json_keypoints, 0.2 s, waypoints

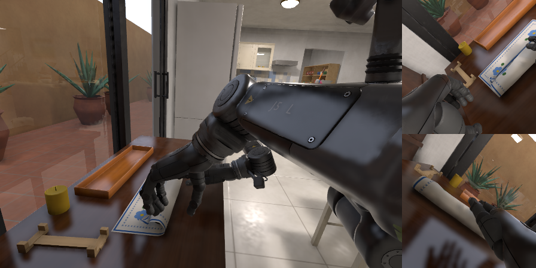R 439 22 790, 45 8 -89, 88 15 45, 30, tips 56 104 74, 27 144 97, 4 153 102, -18 145 98, -40 122 86. L 433 241 913, 0 0 -100, -100 5 0, 40, tips 15 -19 124, 21 -74 125, 4 -74 125, -13 -75 122, -27 -76 110. Base. Camera 331 531 1145, 21 -94 -28, -97 -23 6
{"right": {"points": [385.3, 12.9, 896.8, 417.1, 18.4, 778.6, 460.8, 26.0, 801.2], "thumb": [55.9, 103.9, 74.2], "index": [27.1, 143.8, 96.9], "middle": [4.3, 153.5, 101.9], "ring": [-17.9, 144.8, 97.7], "little": [-39.8, 122.4, 85.5]}, "left": {"points": [433.4, 241.0, 1032.7, 403.1, 242.3, 912.8, 463.2, 239.3, 912.6], "thumb": [15.1, -19.1, 124.3], "index": [21.1, -74.3, 125.1], "middle": [3.8, -74.2, 125.1], "ring": [-12.7, -74.9, 121.5], "little": [-27.3, -76.4, 109.5]}, "base": [0.0, 0.0, 0.000]}

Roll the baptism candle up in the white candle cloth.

{"right": {"points": [393.4, 14.2, 875.0, 425.1, 19.9, 756.8, 468.9, 27.5, 779.4], "thumb": [55.1, 103.2, 75.0], "index": [26.9, 143.2, 97.4], "middle": [4.2, 153.6, 101.7], "ring": [-17.9, 145.0, 97.6], "little": [-39.9, 122.8, 85.3]}, "left": {"points": [433.5, 241.1, 1032.9, 403.1, 242.4, 912.9, 463.5, 239.4, 912.8], "thumb": [14.8, -18.7, 124.0], "index": [21.0, -75.0, 125.1], "middle": [4.5, -74.5, 125.0], "ring": [-12.4, -74.5, 121.5], "little": [-27.2, -76.6, 109.5]}, "base": [0.2, -0.1, 0.000]}
